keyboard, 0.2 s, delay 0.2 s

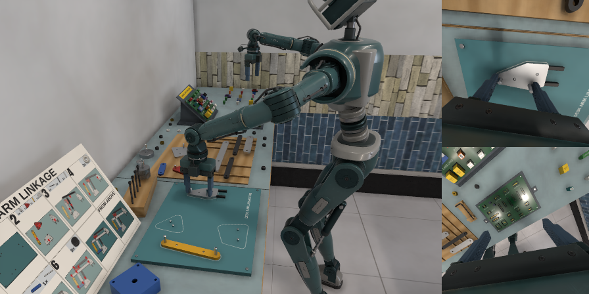R 163 411 1789, 0 100 0, 49 0 87, 110. L -82 620 986, 0 100 -1, 95 0 -32, 71. Base. Camera 652, 0 42 91, 100 1 0

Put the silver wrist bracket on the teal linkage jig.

L> d1 r6 s1 z12
